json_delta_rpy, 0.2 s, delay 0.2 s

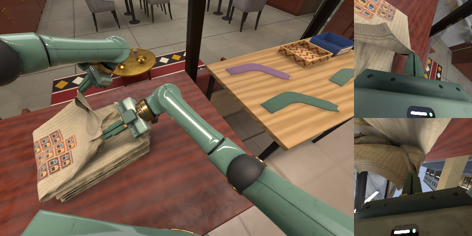R 350 252 175, -50 80 -33, -66 -60 -44, 2. L 531 426 180, -27 74 -62, 66 61 44, 2. Base. Head 8 52. Camera 145 11 556, 61 9 -79, 14 -99 0

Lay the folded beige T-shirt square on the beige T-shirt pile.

{"right": {"position": {"x": 5.2, "y": -5.9, "z": -6.6}, "grip": 0.00}, "left": {"position": {"x": 5.2, "y": -6.0, "z": -6.7}, "grip": 0.00}}
